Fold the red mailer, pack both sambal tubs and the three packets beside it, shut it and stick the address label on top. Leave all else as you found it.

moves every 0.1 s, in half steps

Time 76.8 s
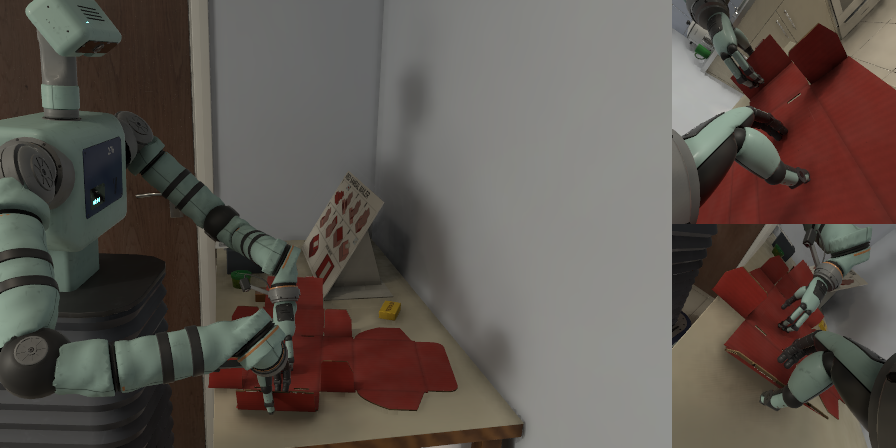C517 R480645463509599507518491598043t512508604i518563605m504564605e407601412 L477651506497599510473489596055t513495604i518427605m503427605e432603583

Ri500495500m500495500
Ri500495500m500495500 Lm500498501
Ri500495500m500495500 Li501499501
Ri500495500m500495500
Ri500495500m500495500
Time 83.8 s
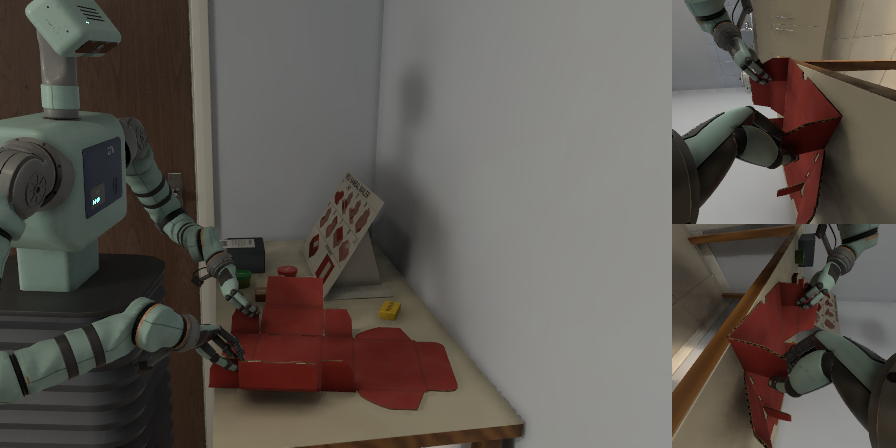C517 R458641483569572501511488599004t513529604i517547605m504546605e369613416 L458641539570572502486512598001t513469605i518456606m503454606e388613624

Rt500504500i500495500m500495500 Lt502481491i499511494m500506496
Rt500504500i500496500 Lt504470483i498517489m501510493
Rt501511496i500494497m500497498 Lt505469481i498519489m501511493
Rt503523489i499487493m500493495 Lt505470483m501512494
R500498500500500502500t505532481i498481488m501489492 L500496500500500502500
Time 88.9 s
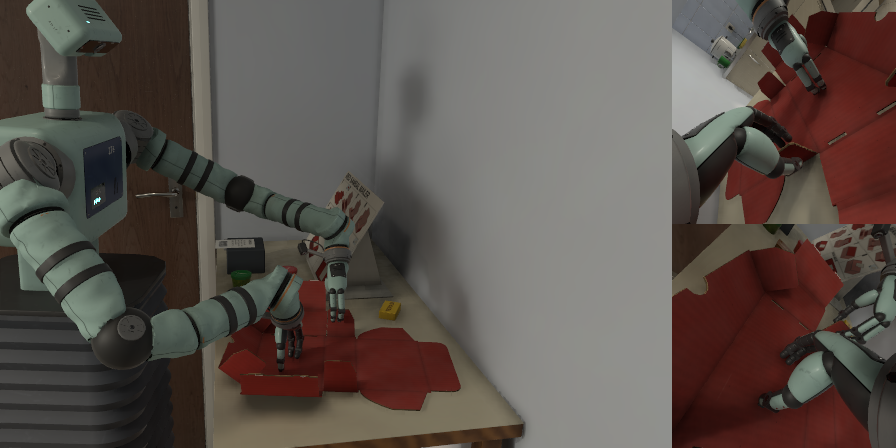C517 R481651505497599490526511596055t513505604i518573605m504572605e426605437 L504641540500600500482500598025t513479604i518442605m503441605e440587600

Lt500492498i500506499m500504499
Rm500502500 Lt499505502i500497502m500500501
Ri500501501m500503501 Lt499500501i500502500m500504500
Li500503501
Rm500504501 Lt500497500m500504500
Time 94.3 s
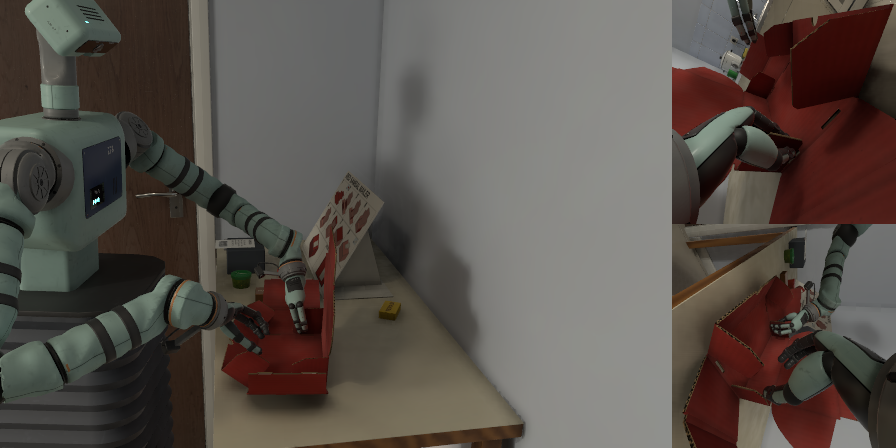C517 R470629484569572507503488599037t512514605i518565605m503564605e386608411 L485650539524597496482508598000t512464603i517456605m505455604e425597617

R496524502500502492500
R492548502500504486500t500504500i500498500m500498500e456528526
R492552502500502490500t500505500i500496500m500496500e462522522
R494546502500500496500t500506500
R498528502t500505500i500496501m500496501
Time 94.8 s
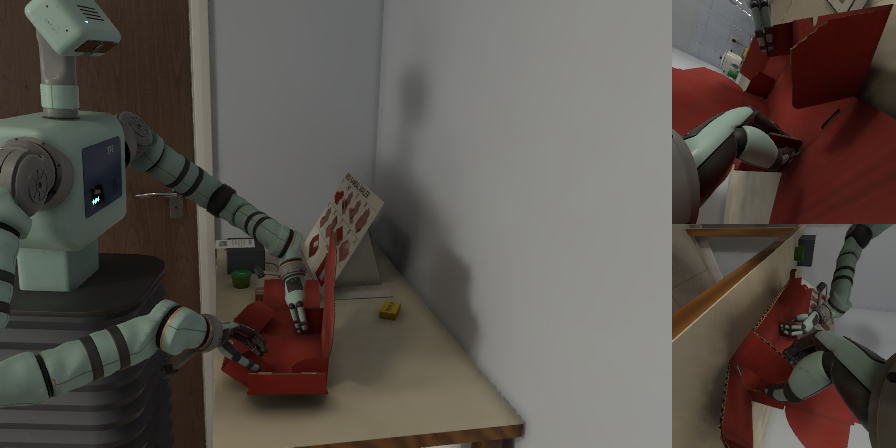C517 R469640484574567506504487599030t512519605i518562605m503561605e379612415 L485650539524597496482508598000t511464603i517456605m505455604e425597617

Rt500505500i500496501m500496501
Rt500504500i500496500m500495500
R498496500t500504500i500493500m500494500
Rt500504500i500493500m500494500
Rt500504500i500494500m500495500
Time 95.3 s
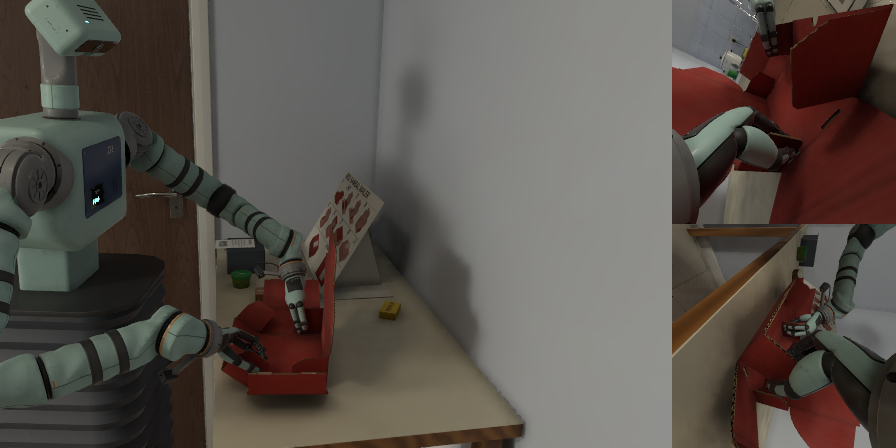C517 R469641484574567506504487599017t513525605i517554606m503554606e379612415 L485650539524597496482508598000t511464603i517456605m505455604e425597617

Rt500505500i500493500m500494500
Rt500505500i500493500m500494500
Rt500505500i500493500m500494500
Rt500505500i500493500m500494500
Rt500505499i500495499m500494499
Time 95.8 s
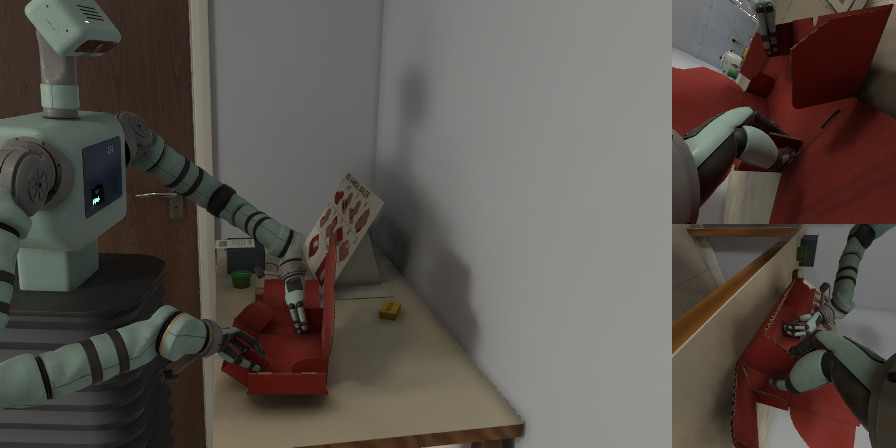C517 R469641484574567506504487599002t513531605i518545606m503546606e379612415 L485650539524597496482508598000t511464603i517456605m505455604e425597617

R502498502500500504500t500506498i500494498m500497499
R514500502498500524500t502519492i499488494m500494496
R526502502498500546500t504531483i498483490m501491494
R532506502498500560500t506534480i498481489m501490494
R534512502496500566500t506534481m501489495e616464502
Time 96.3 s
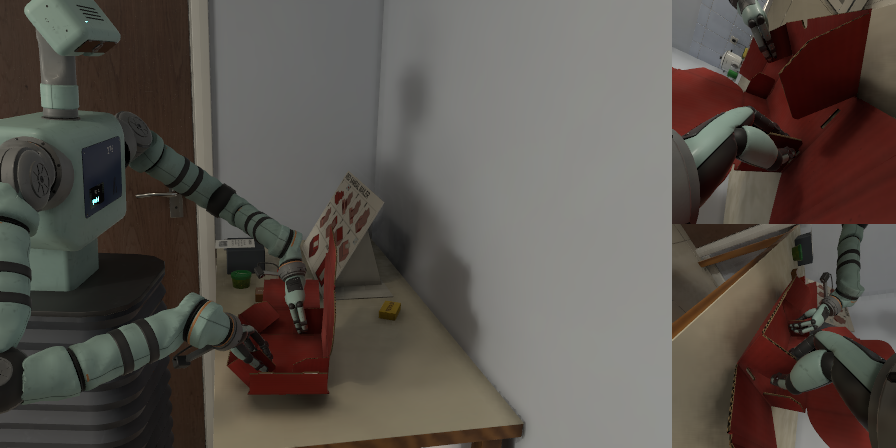C517 R472643484551586505507490599000t512533604i518541605m504544605e394608414 L485650539524597496482508598000t511464602i517456605m505455604e425597617

R532516502496500568500i497479488m500488494e614462514
R528520502496500568500e608462526 L498504502500500500500
R526522500496500564500e594468536 L496506502502498486500
R522522498496500554500 L496506500504498470500
R512514498498500530500 L494506500504500462500e454540502
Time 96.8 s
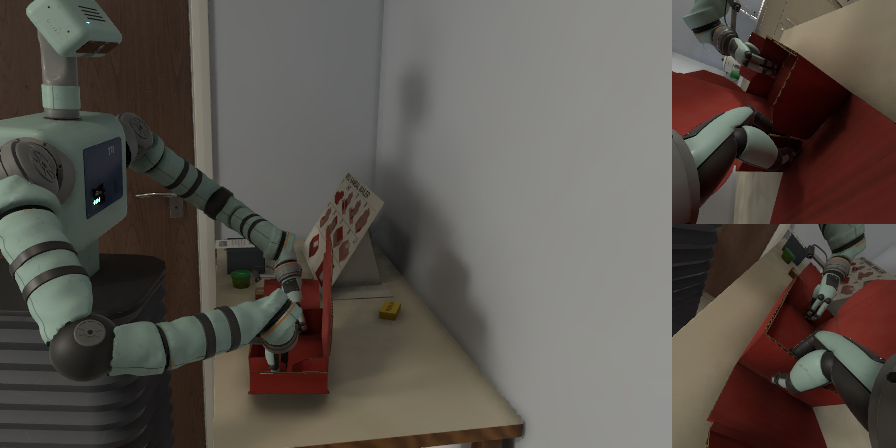C517 R478649484494600500510501600000t512533604i518542605m505544605e421599421 L485650539535594498482509598000t511464602i517456605m505454604e421600618

R504504500 L494506500502500460500
R498500500498500500500 L492508500502500460500
R498500500 L492508500504500460500
L494506500504500462500
L496506500504500466500
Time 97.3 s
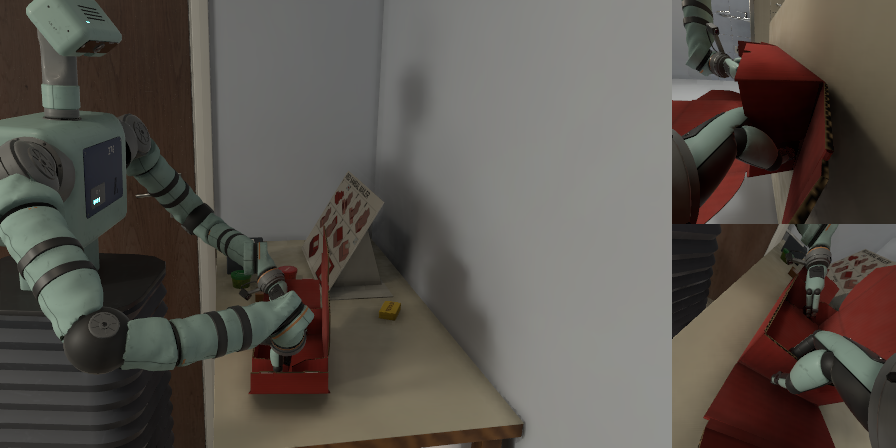C517 R479650484489599499510502600000t512533604i518542605m505544605e423598423 L485651539566575500486512598000t511464602i517456605m505454605e407611617

Rt508532481 L496508502502500476500
L496510504502500486500
L496512504502500490500
hold
hold
Rt504518493i498489495m499494497
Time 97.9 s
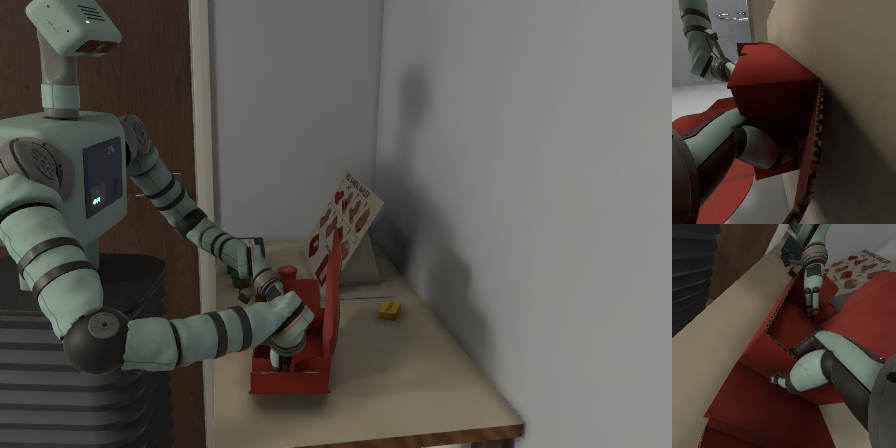C517 R479650484489599499510502600000t512533604i518542605m505544605e423598423 L485650539572570500487513598000t511465603i517456605m505454605e404613616

Rt501500500i500499500m500499500
Rt500499500i501501500m500501500
Rt501499500i503502500m501502500
Rt501499500i501502500m501503500
Rt501498500i501506501m501503500
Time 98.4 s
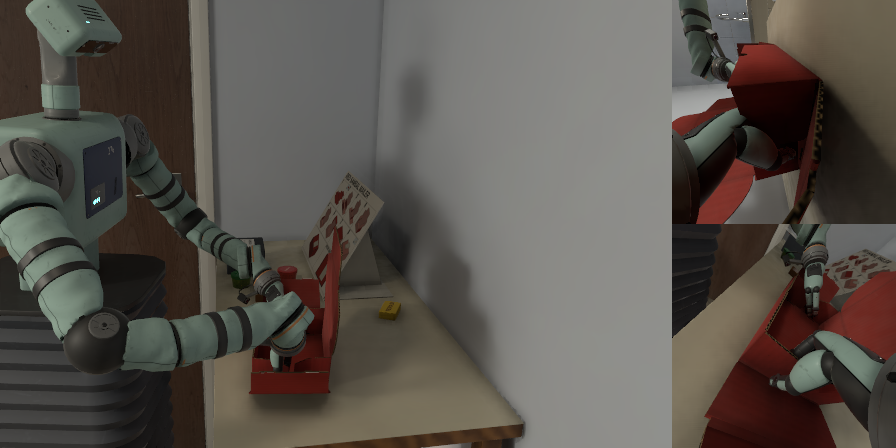C517 R479650484489599499510502600001t512530605i518542606m505546605e423598423 L485650539572570500487513598000t511465603i517456605m505454605e403613616

Rt501492499i501514499m500508500
Rt501488499i501519499m499510500
Ri500514499
Rt500490500i499507499m499505500
Rt499492501i499500500m499502500
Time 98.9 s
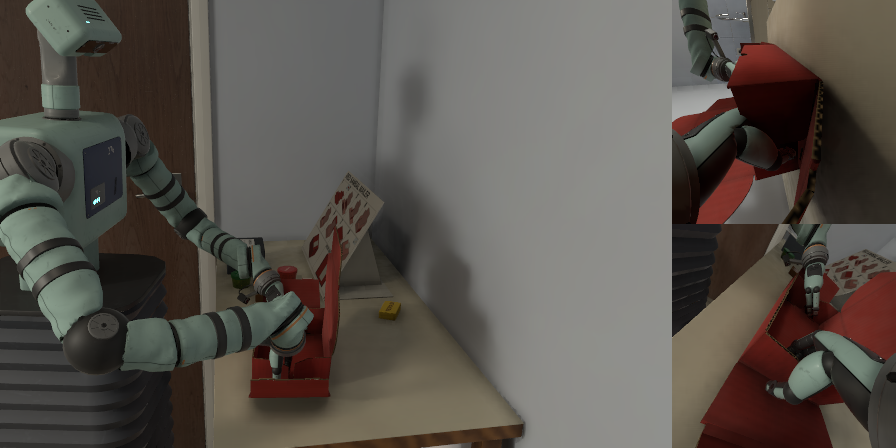C517 R479650484490599499510502600023t513521603i519559605m504556605e423598423 L485650539572570500487513598000t511465603i517456605m505454605e403613616

hold
R498474500502500490500t499488500i500505500m499507500
R496432502502500472500t500482499i500511500m500512500
R496406500504506462500t500485500i500516500m500517500
R502404496510516460500t500493500i500513500
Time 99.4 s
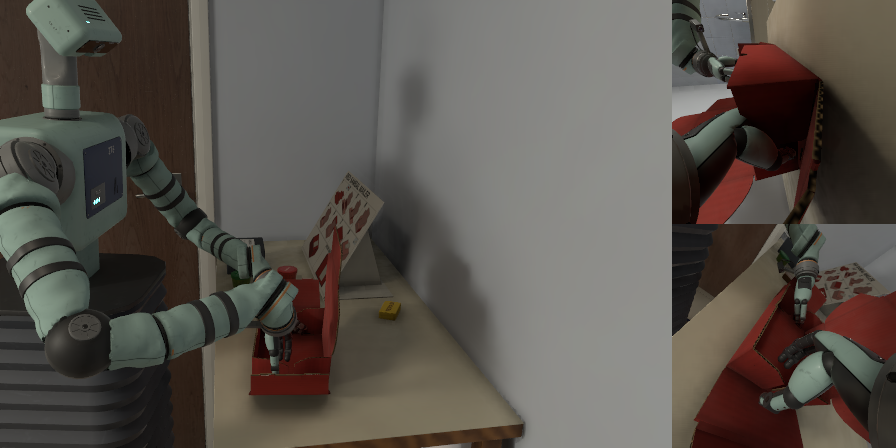C517 R479638484507600501512498599051t513504604i518568605m504568606e419596416 L485650539572570500487513598000t511465603i517456605m505454605e403613616

R510414492518526462500t500499501
R518426490524536464500e444522480
R522438482528544468500e438536492
R522450472530548474500t500501500m500501500e436540502
R522466458532550482500e434542510
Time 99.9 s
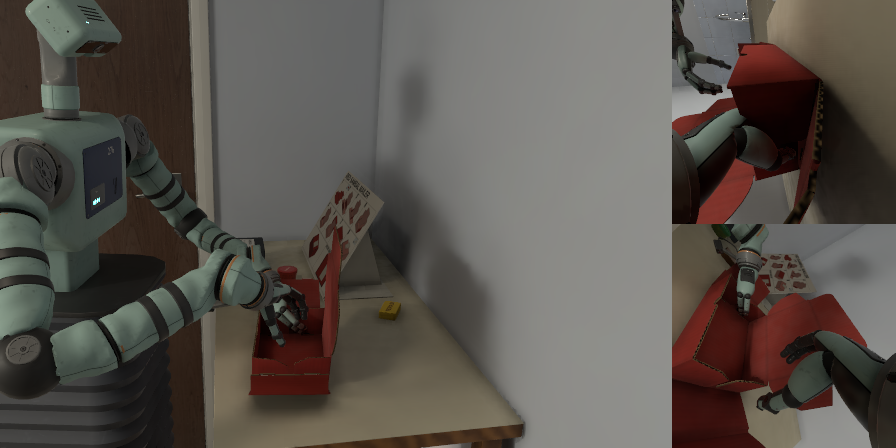C517 R484620481537592513537473589060t513502605i518575605m504575605e404601410 L485650539572570500487513598000t511465603i517456605m505454605e404613616

R520480444536550490500e434544516
R518494434538550496500e436546524
R518502432538552500500
R514510434538552502500
R508522436538552504500
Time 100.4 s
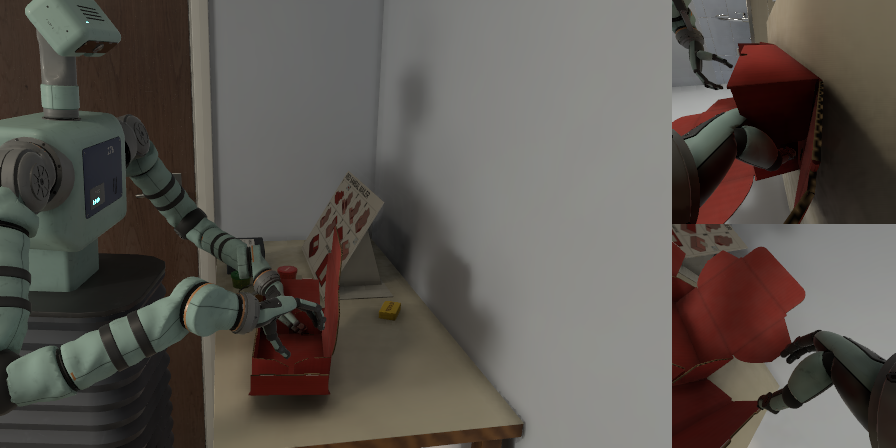C517 R491618463550583523571445544059t513503604i518575605m504576605e387613417 L485650539572570500487513598000t511465603i517456605m505454605e404613616

R502540448536548504500
R500562466530540504500
R500560482522528502500
R498538492514516500500
R498516498506508500500
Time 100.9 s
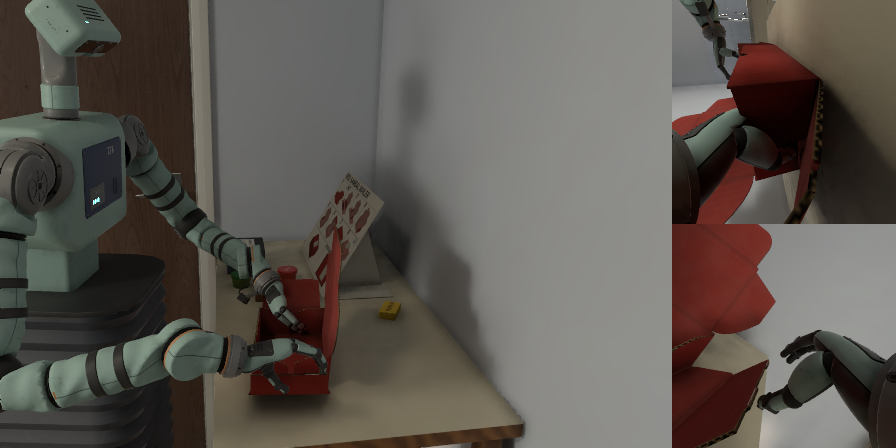C517 R491630454555579528581441506060t513503604i518575605m504576605e378622431 L485650539572570500487513598000t511465603i517456605m505454605e404613616

R500504500
hold
hold
hold
R498534496508500498500
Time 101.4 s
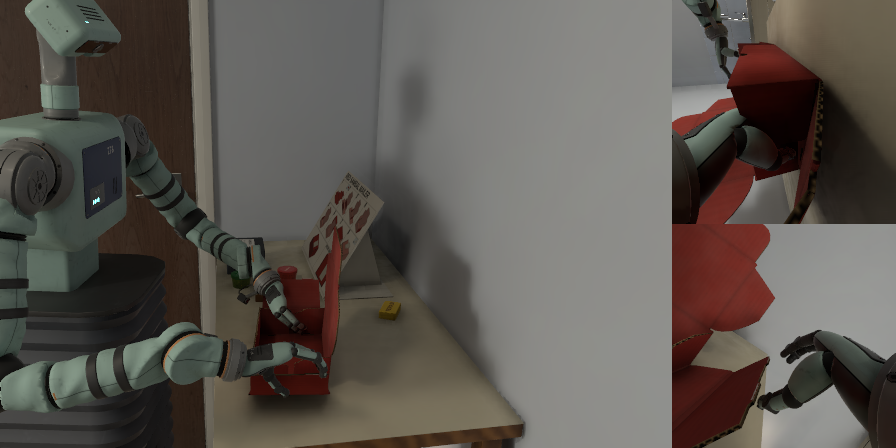C517 R492632454556578528581441504060t513503604i518575605m504576605e377622432 L485650539572570500487513598000t511465603i517456605m505454605e404613616

R498568494514500496500
R496568516510502494500
R494550544504504492500
R494522556
R494498554500502496500
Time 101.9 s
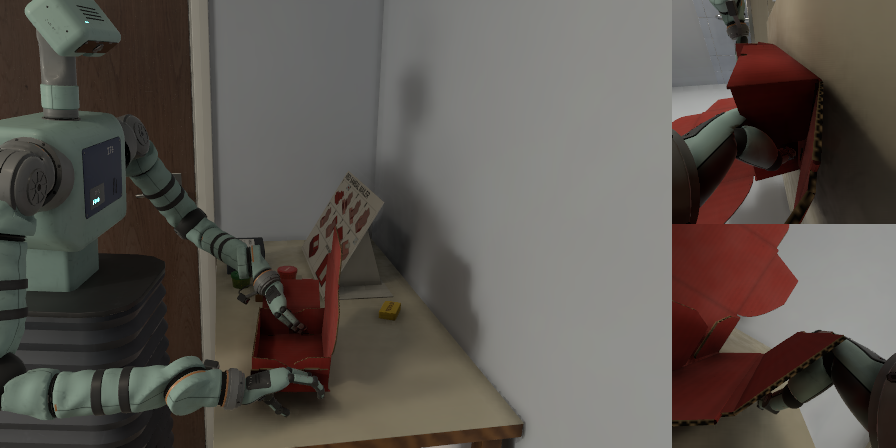C517 R491645462560573532578437498060t513503604i518575605m504576605e375624436 L485650539572570500487513598000t511465603i517456605m505454605e404613616

R492474550498498494500
R492456548494496492500
R494454550490492492500
R494458550486486490500e504502510
R494468552478478486500e510496478
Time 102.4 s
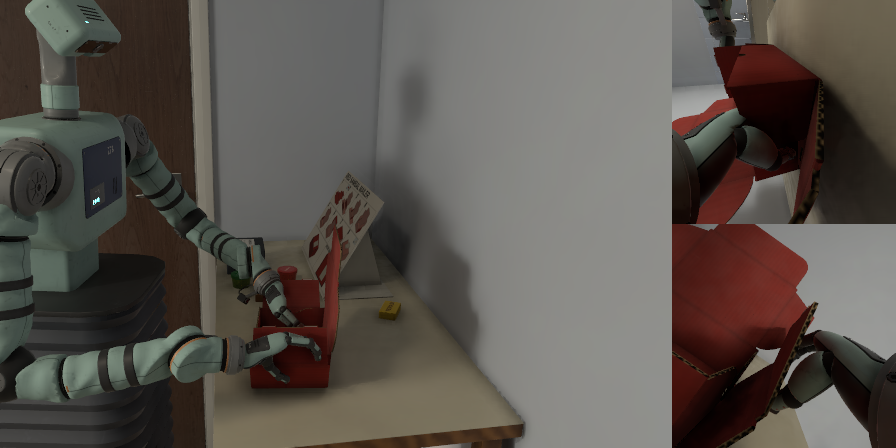C517 R489635476564571530572431511060t513503604i518575605m504576605e373627446 L485650539572570500487513598000t511465603i517456605m505455605e404613616

R494478552470472482500e520488452
R494488540468470484500e526482436
R494494526470474486500e528476432
R494498522470474486500e532472432
R496496520470474488500
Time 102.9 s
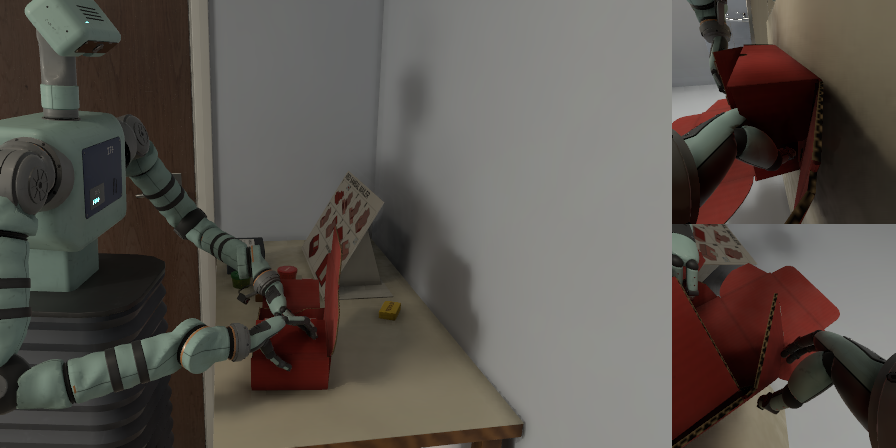C517 R488633484567569526553430547060t513503604i517576605m504576605e380622431 L485650539572570500487513598000t511465603i517456605m505454605e403613616

R496500516470474488500
R496502516468474488500
R498504514468474490500i501500501
R498506514468474490500t500502500i501498501m500498500
R496514514458466488500t500505500i500496500
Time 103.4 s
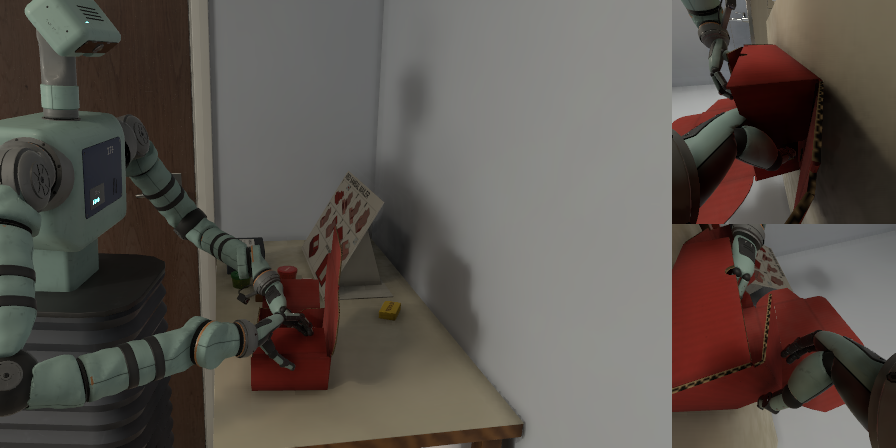C517 R487635488570568522530445578059t513504604i517576606m504575605e392611417 L485650539572570501487513598000t511465603i517456605m505454605e403613616

R496526514446460488500t501512500i500491500m500496500
R496534506446460490500t501522498i500484499m500493499
R492536498450464492500t501525496i500482498m500490498
R492536494458472494500t502519497m500493499
R494532494468480498500t505521495i500484497m500489499
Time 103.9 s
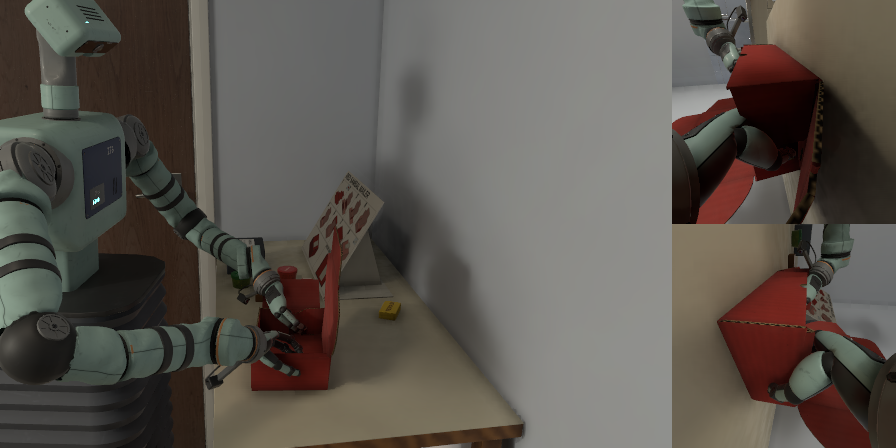C517 R486645487572569512498484599027t510522603i517559604m504565604e411592407 L485650539572570501487513598000t511465603i517456605m505455605e403613616

R496522494478488500500t506520494i500486497m500490499
R496512496488494500500t506519494i500487497m500490499
R496508500t505518494i500485496m500492499
Rt506518494i501483495m500494499
Rt507520492i501482494m500494498
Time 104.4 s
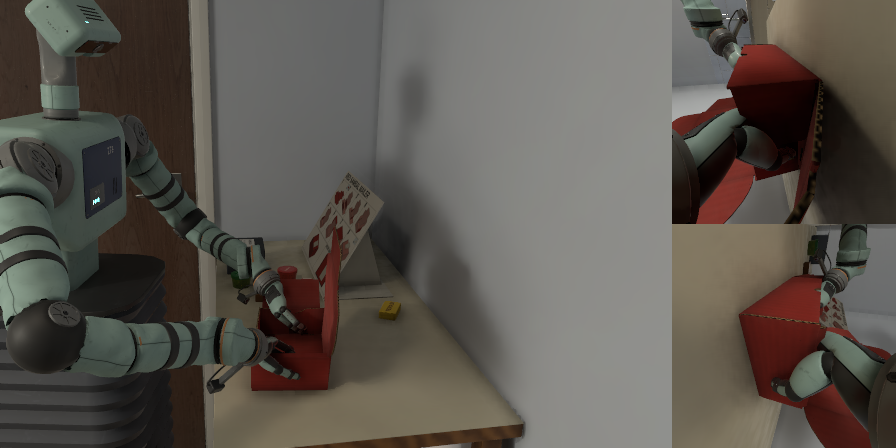C517 R486646486572569510494492600013t510528602i517554604m504554603e415588407 L485650539572570501487513598000t511465603i517456605m505454605e403613616

R498506502t507522491i500482494m500493498
Rt508524490i499482493m500493498
Ri499482493m500493498
Rt508525488i500481492m500493497
R496500504t509526487m500492497
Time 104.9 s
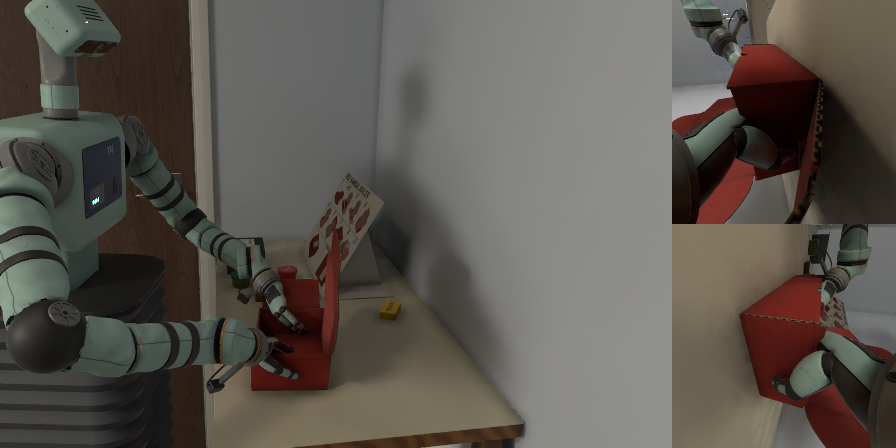C517 R486646485571570509495493600009t510530602i516552604m503552603e415588407 L485650539572570501487513598000t511465603i517456605m505454605e403613616

R496496504
hold
hold
hold
R498494504
R498492504
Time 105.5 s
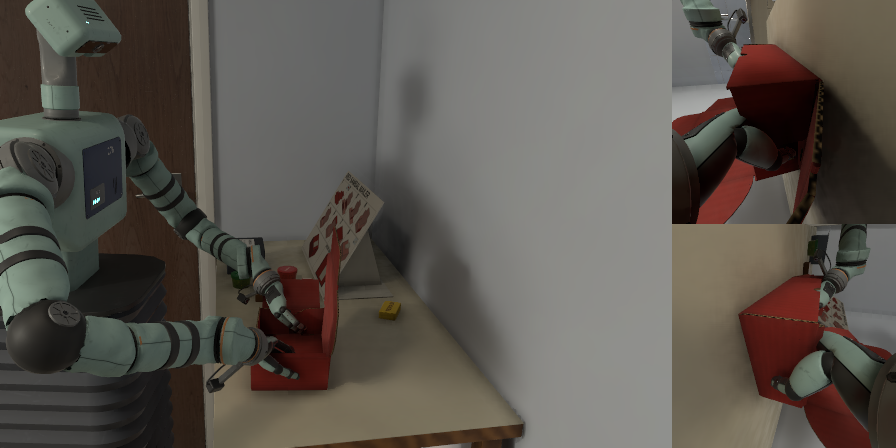C517 R486646485571570509494492600009t511530602i515552604m503552604e415588407 L485650539572570501487513598000t511465603i517456605m505455605e403613616

hold
hold
hold
R498508504500500500500
R496520504
R496522504
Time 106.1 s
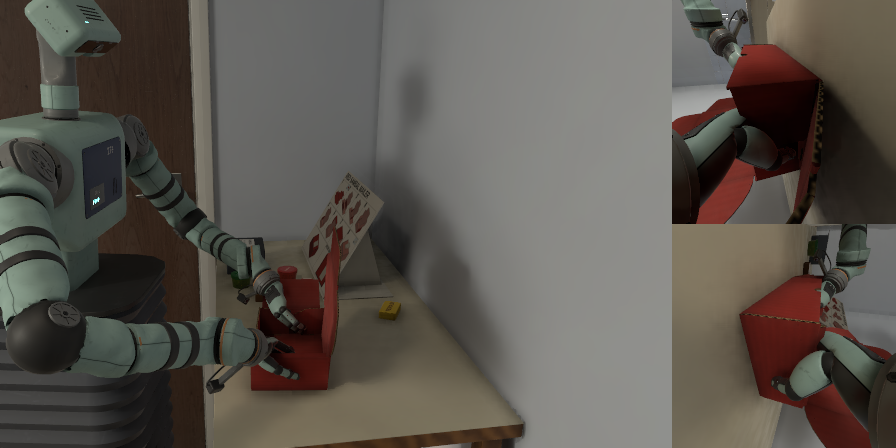C517 R486647485571569510494492600008t510530602i515551604m503551603e415588407 L485650539572570501487513598000t511465603i517456605m505455605e403613616

R498526504t506525488i502484493m501494497
R498528504t506522491i502487495m501496499
Rt507519492i501490496m501498499
R500526502t508516494i499495498m500500501
Rt508514496i499497499m500501501
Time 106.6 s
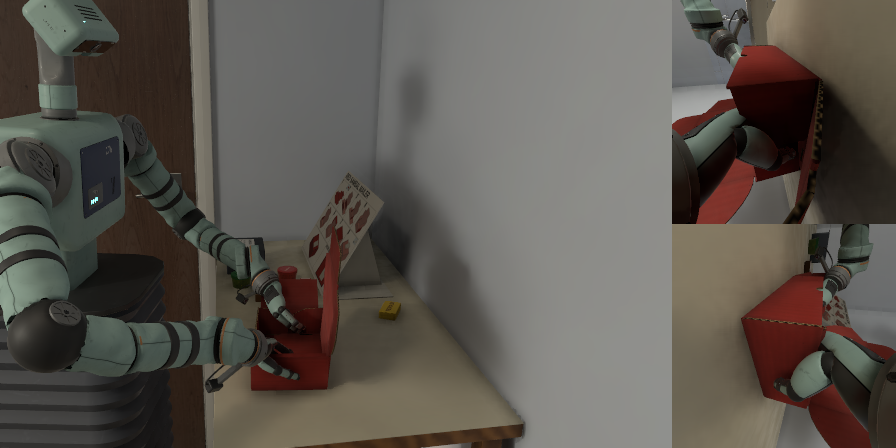C517 R485648486570571508496493600004t506530602i517545602m504548602e415589407 L484650539572569501487513598000t511465603i517456605m505455605e403613616

R502526502t508512497i500498500m500502501
R502524502t508515495i500496498m500501500
Rt509526488i500490495m500497498
R502518500t509528487i500489494m500495498
Rt509530486i500486494m500493498
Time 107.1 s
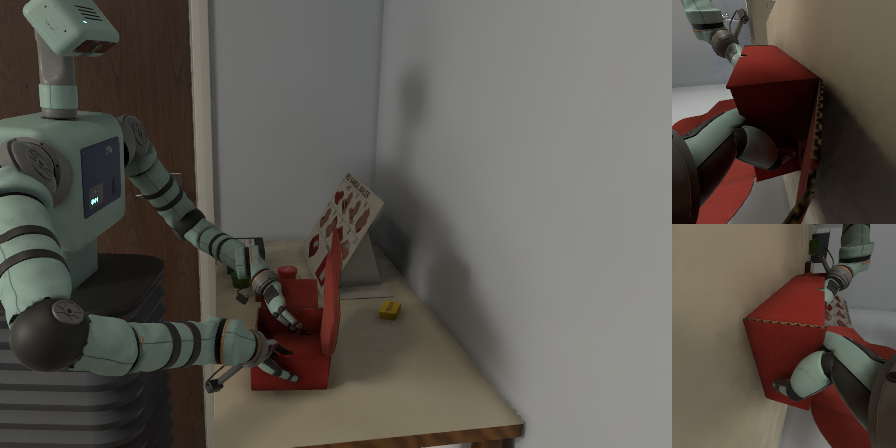C517 R485648486569572508496493600004t507529602i517545602m504547602e416588408 L484650539572569501487513598000t511465603i517456605m505455605e403613615

Rt507523491i499490496m500496499 L502514504
R502516502t502508498i500497499m500499500
R504514500t500501500i502500500m500501500
R502510500
R502506500t501502499
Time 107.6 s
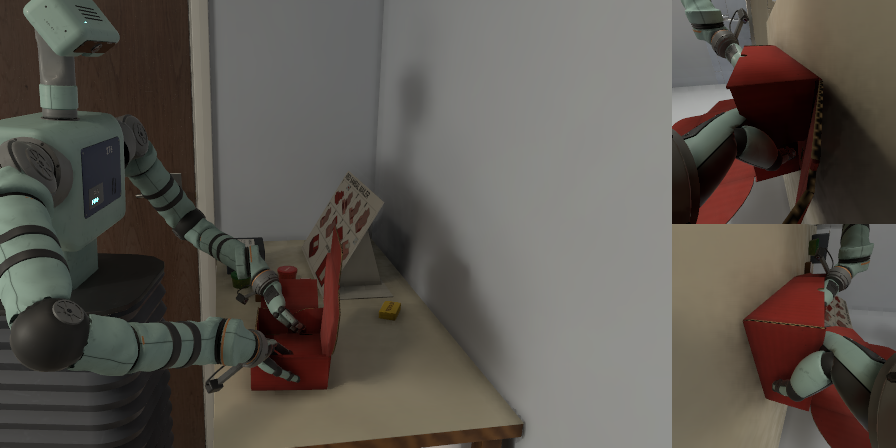C517 R485648486569572508495493600006t506527603i517545603m504547603e416588408 L484650539572569501487513598000t511465603i517456605m505455605e403613616

hold
R502506498i500499499
R502506498t501504499m500499500
Ri500498499
R502504500t500501499i501502500m500503500
R500494500t502493500i501512501m500511501
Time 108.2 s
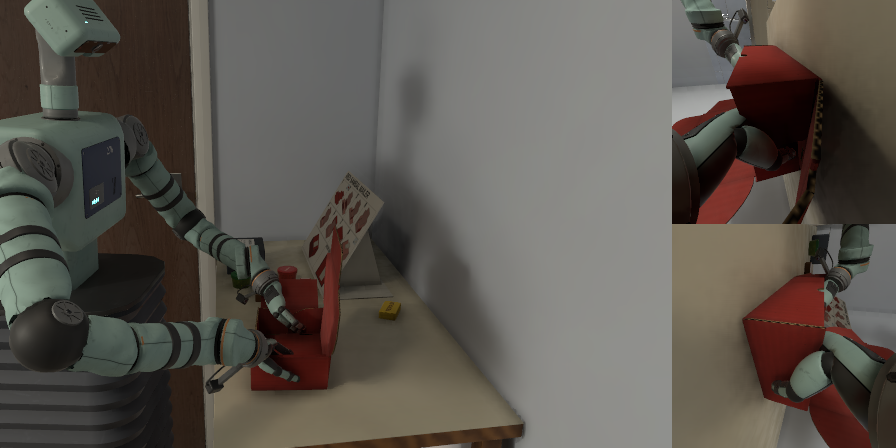C517 R485648486570571509495493600008t507526603i517546602m503548603e416588407 L484650539572569501487513598000t511465603i517456605m505455605e403614616

R498484500502496494500t504491501i501517502m500512502
R500486502t506490501i500514502m500511502
Rt504495501
Rt502498501i500502501
hold
hold
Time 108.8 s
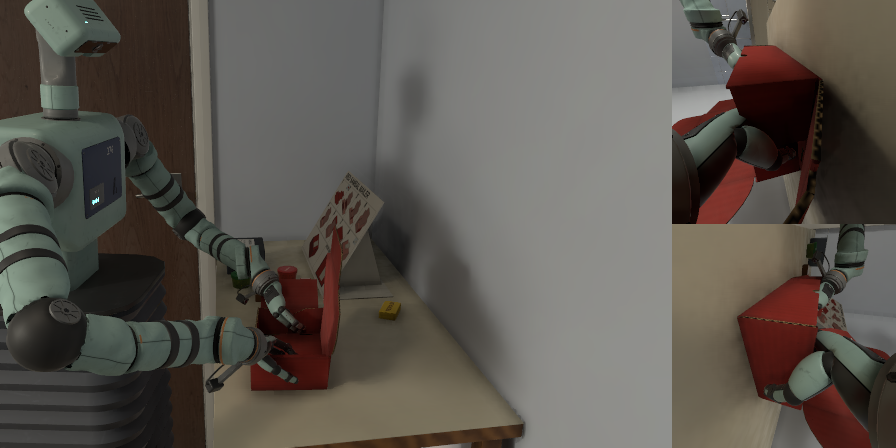C517 R485646486571569511493492599032t512517604i518562605m503561605e415587407 L484650539572569500487513598000t511465603i517456605m505455605e403613616

R500504502t500506500i500496500m500496500 Lt503485494i499512495m500505498
R500508502 L502506504502498494500t500499500i500501500m500501500
R500506502t500506500i500496500 L496468506502490504500t500501500i500499500m500499500
Rt500505500i500496500m500496500 L490424506500482516500t500501500i501499500m500498500
Ri500496500m500496500 L478400506498486526500t500501499i500498499m500498499
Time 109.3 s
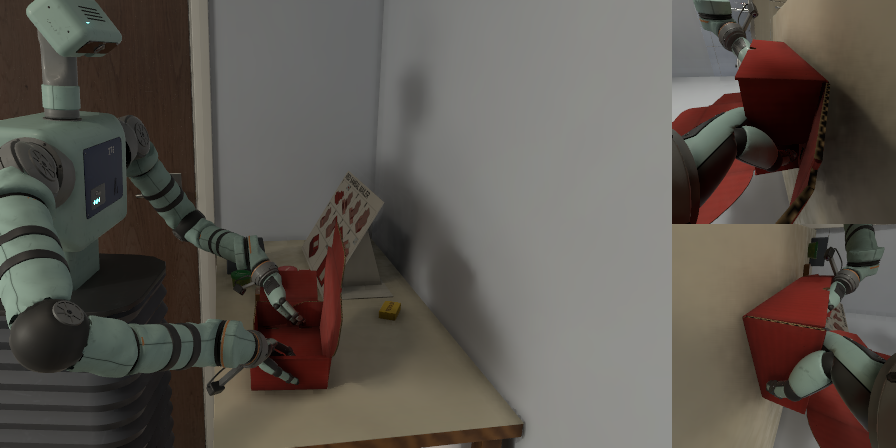C517 R486648486571570511493492599021t512523604i518557605m503557605e415588407 L483642540567574506479511597001t511467603i517455606m505452606e403614615

Rt500499500i500499500m500501500 L470400508492492530500t500502499i500497499m500498499
Rt501508498i500495499m500498500 L478412512478480528500t501509500i500490500m500492499
Rt502516495i499490497m500496499 L494426518464464524500t502518501i500485500m499485499
Rt502519493i499488496m500493498 L506442526458456518500t502522501i500481500m499480499e472524484
Rt502516494i499491497 L510454536458454512500t501521501i500481500m499482500e458530480
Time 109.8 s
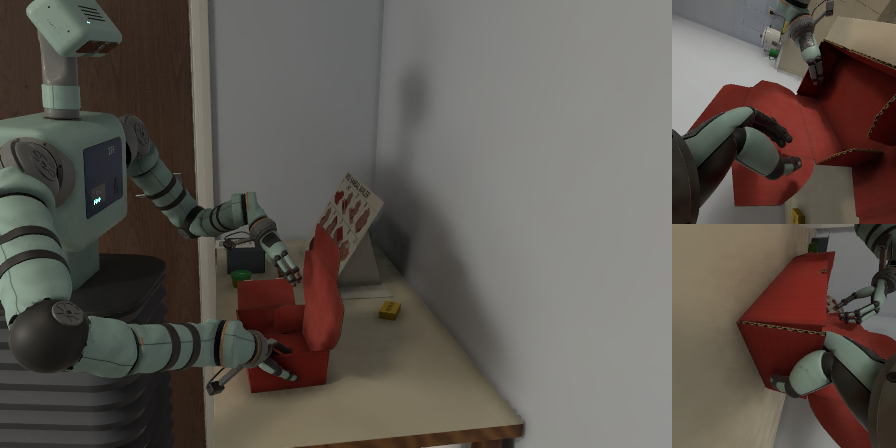C517 R486647486571569511493492599007t513531603i517550604m503553604e415588407 L479622543548588500457524587023t512478604i517444605m504442605e404613616

R498498500t501511496i500493498m500495498 L510470550458452504500t500515501i500484500m499486501
Rt501508497i500494498 L510484562460448496500
Rt501507498i500496499m500497499 L508496568462446494500t500504500
Rt501504499i500499500m500499500 L506504572462446494500m500498500
R498498500500498500500t501501499i500501500 L502516584462446496500
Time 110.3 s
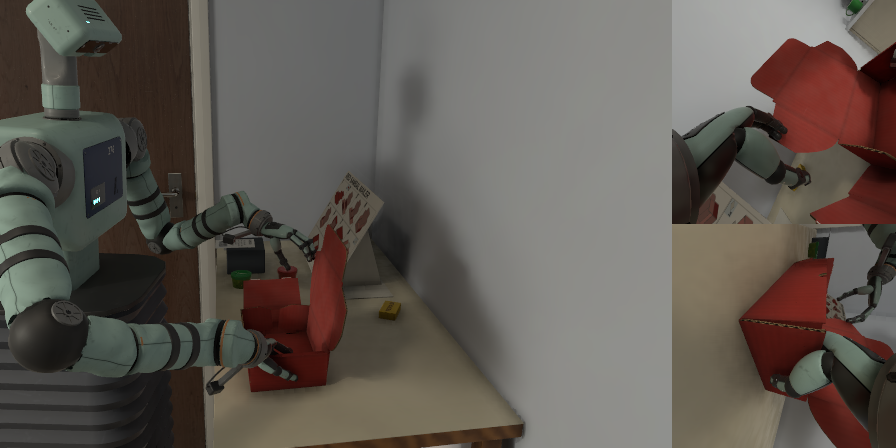C517 R485647486571570510493492599006t513531603i517549604m503552604e415588407 L482617560552585487424552538059t513497605i517425605m503425605e384623608

Rt501500500i500502500m500501500 L498530588462448498500
Rt500499500 L496550566466456498500
Rt500499501i500501501 L494564538472464498500e442512446
Rt500502500i500499500m500498500 L494550518482476498500e464506468
Rt500505499i500497500 L496526506490488498500e484502486
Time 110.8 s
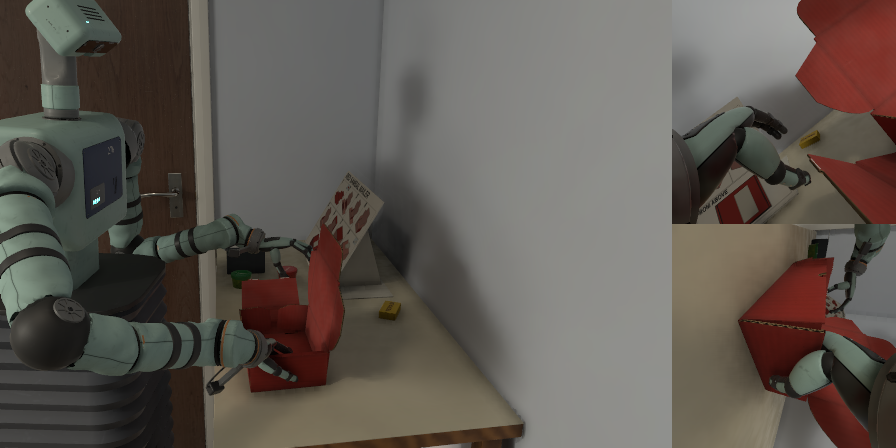C517 R485647486571570511492492599010t513530604i517551605m503553604e416587407 L481629574558579483419558492060t513497604i517425605m503424605e367627596

Rt500504499
Rt500501500i500499500 L498502502
hold
Rt500499500i500501500m500499500 L498498500
Rt500499500i500502500
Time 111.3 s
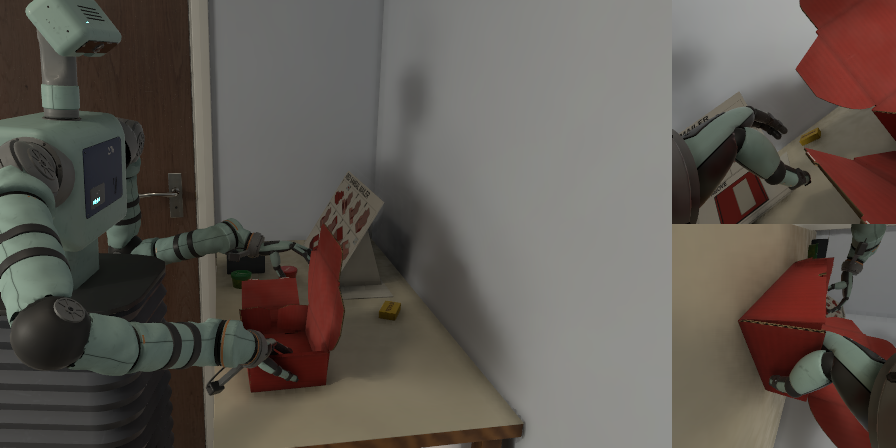C517 R485648486571570511492492599009t513530604i517551605m503553605e416587407 L481631575559579483419558490060t513497604i517425605m503424605e366627595

Rt500498500 Le508494532
Le514486566
Le520478576
Rm501500500 Le524472576
Rt500497501i500501501m500501501 L492500500500498500500e516474562
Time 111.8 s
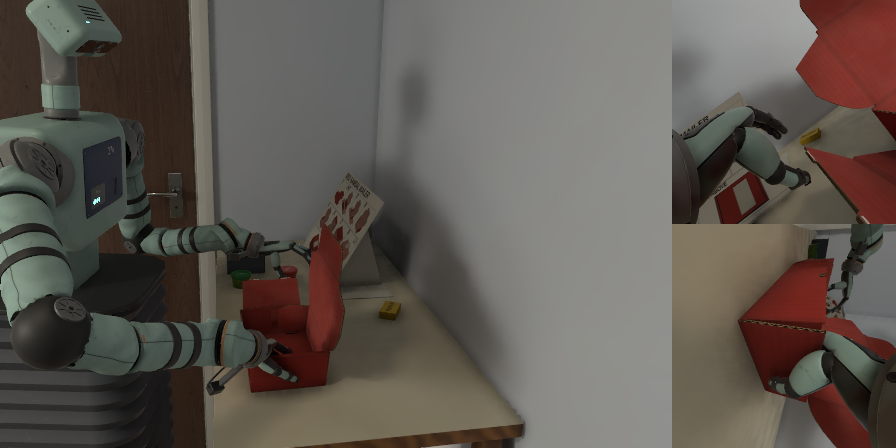C517 R485648486571570511492492599011t512528604i517552605m504552605e416587407 L481631575559579484419558490060t513497604i517425605m503424605e370622610

L468516496496492498500e472496506
Rm500501500 L444532494492484496500e426514452
L432536494492480496500e406516424
L438538488492482496500e416510416
L470542462496488494500e460510428
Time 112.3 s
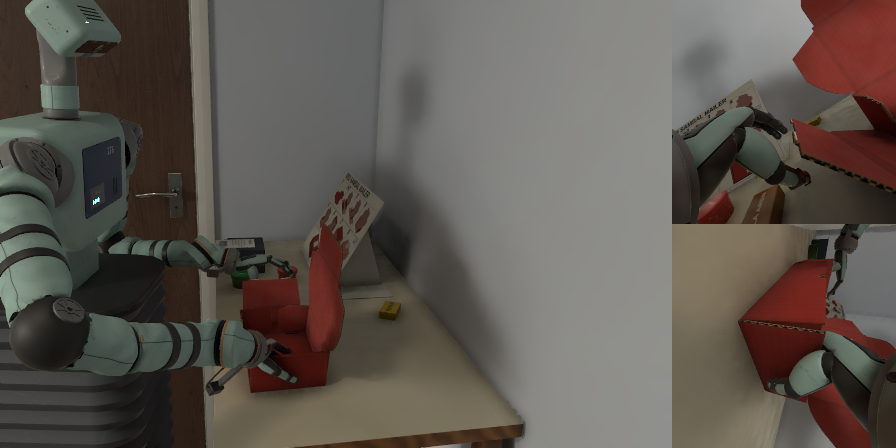C517 R485648486571570511492492599015t512526605i517553606m504553605e416587407 L468639573563576487424560475060t513497604i517425605m503424605e353624599

L502538440500494494500e504512446
L512522442502498494500e522510466
L510502452502498494500e524506486
L506478456504502496500e530506506
L504458456508506496500e536504518
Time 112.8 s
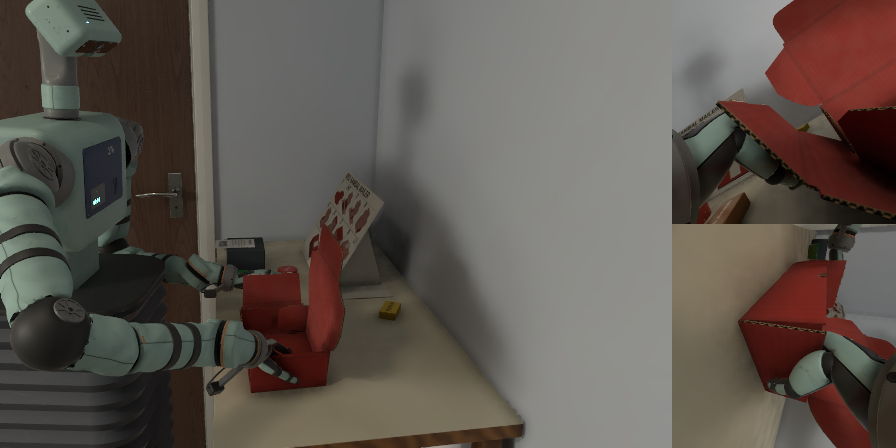C517 R485648486571570511492492599015t512526605i517553606m504553605e416587407 L470641557568573490428565476060t513497604i517425605m503424605e358626591

L506454452512510494500e538504514
L508460450516514492500e536504508
L506470452526522492500i501499500e534502512
L504478454534528494500e538500522
L502488464534528494500
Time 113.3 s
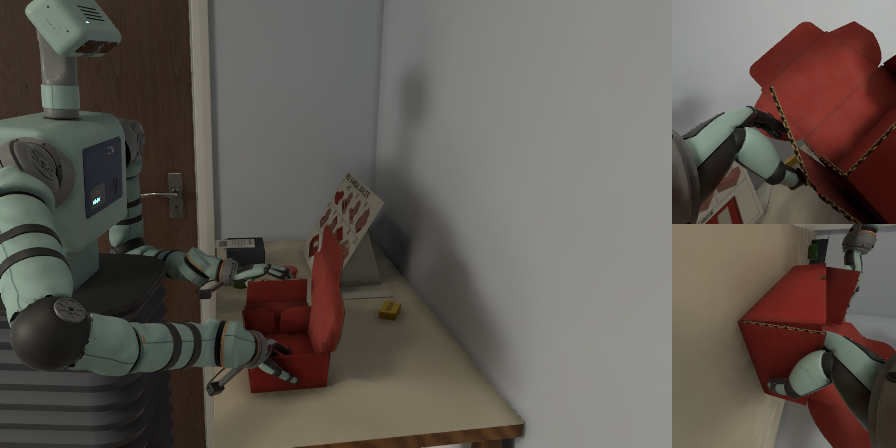C517 R485648486571570511492492599015t512526605i517553606m504553605e416587407 L472633545571570494429571501060t513497604i517424605m503424605e368627595

Rt501500500 L500496476532528496500
L502498482532526496500
L502498482534526496500
L500500484534526498500i501501500
L498502488532524498500
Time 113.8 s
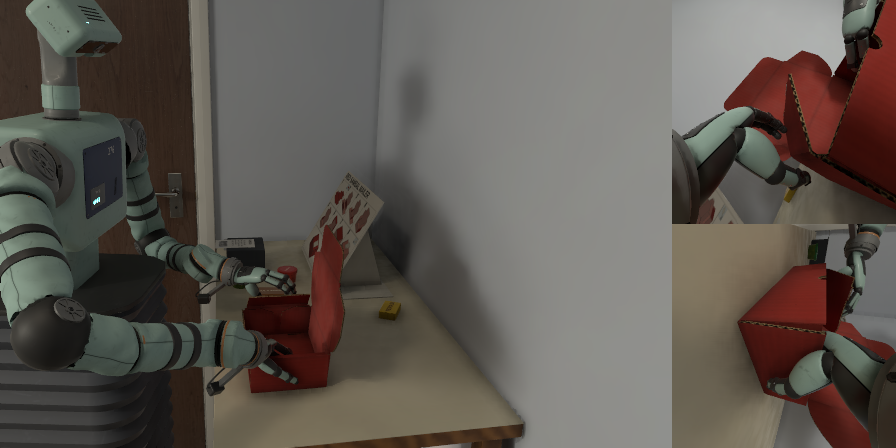C517 R485648486571570511492492599015t513525605i517553606m504553605e416587407 L473633539572569499437566540061t513497604i518424605m503424605e380624606

L498504490532524498500
L500506490536528500500t500498500i500503500m500503500e566466546
L500516490546534502500t500495500i500504500m500502500e586452552
Rt500498499i500502500m500502500 L498526492554540504500t500487500i500509501m500504500
Rt500497499 L496536496554540506500t501476497i500516499m500508499
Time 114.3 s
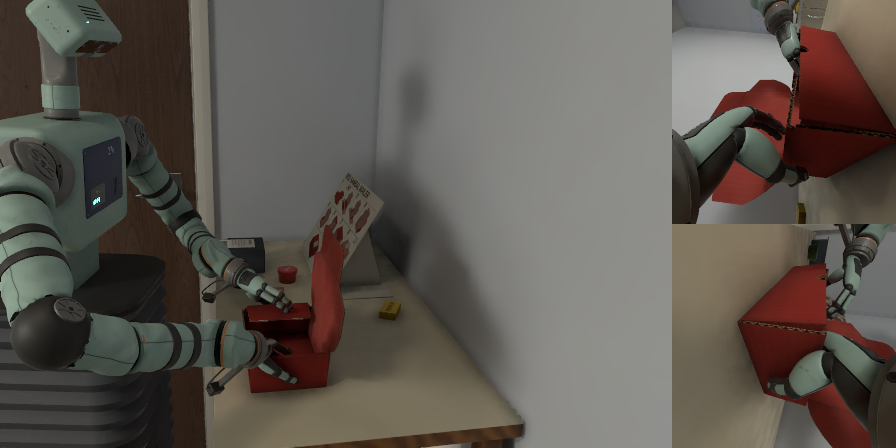C517 R485648486571570511492492599016t513525605i517554606m504554605e416587407 L473637537573568506454542578054t513492604i517426605m503426605e398613619

L492538500550536508500t501476497i501518499m500509499
L490536508540526508500t501487498i501511499m500506499
L492530510530518506500t503488497i501512498m500509499
L494520510520512504500t503488497i500512498m500509499
Rt500499501 L494512512510506504500t502489497i500513497m500509499
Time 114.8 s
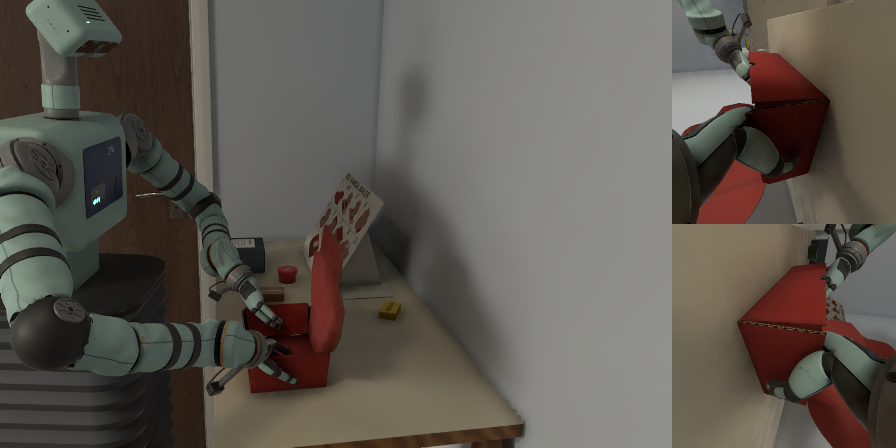C517 R485648486571570511492492599020t513522604i517555606m504555605e416587407 L472646538571569513473510596021t513472602i517439605m503439604e412603623

L496508508t502489497i500515497m500507499
Rt500500501 Lt503489497i500516496m500506499
Rt500501500 Lt503487496i500516496m500506499
Lt504486495i500516495m500506499
Rt500501500 Lt504484494i500517495m500507499
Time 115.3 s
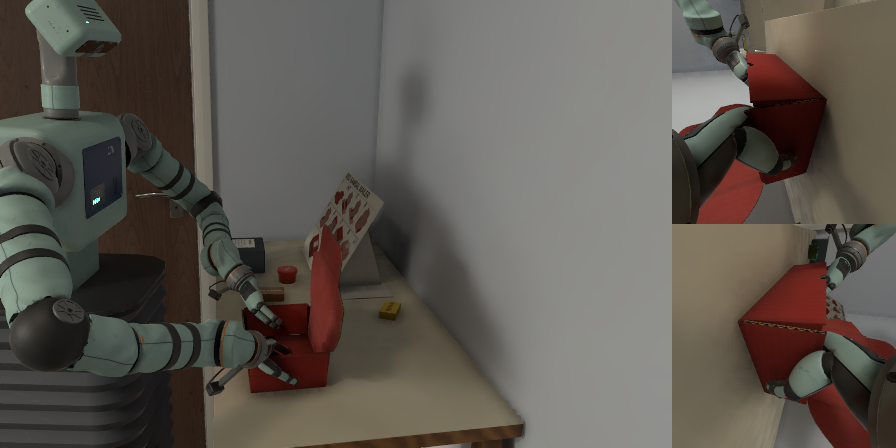C517 R485648486571570511493492599020t513522604i517555606m504555605e416587407 L472647539570570514473508596013t512469602i517444605m503444604e412603624

Lt505483493i500517494m500507498
Lt505482493i500518494m500507498
L498502504500500498500t505480491i500518493m501508497
L498498504
L500494502t506478490i499520492m501509496
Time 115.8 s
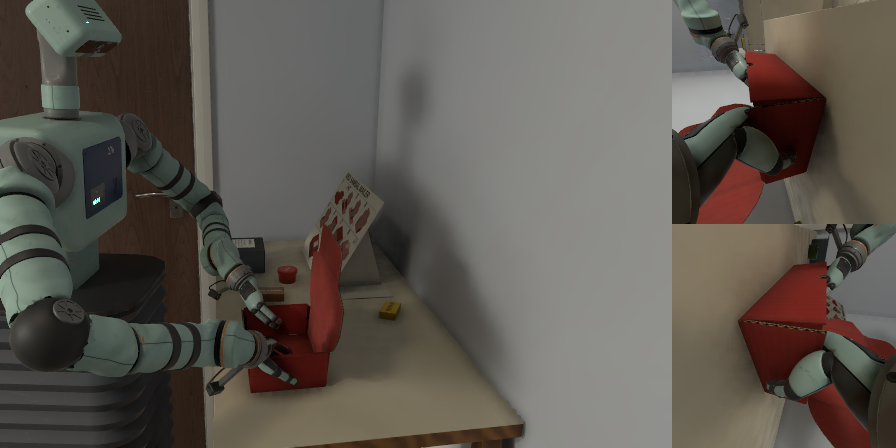C517 R485648486571570511493492599020t513523605i517555606m504555605e416588407 L471647539570570515473507596010t512469602i518446605m504446604e412603624

hold
L498496502t505476489i499521492m500510496
Lt505478490i500519493
Lt505475488i499521491
hold
